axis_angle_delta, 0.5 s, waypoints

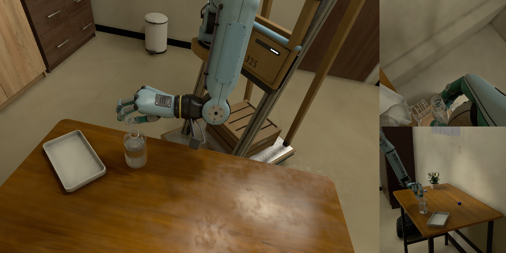R 737 190 144, 49 -57 -66, 69 -20 69, 21, tips 15 26 125, 24 61 125, 7 64 126, -10 42 56, -22 42 51. Camera 880 635 576, -45 -55 -71, -83 55 10

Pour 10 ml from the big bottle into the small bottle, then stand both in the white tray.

position: 0.1 0.0 0.0; rotation: 1.00 0.04 0.01 1.1; gripper: 0.6; thumb: 0.1 1.2 -0.3; index: -0.1 -0.5 -0.1; middle: 0.0 -0.7 -0.2; ring: 0.0 0.0 0.0; little: 0.1 0.0 0.1
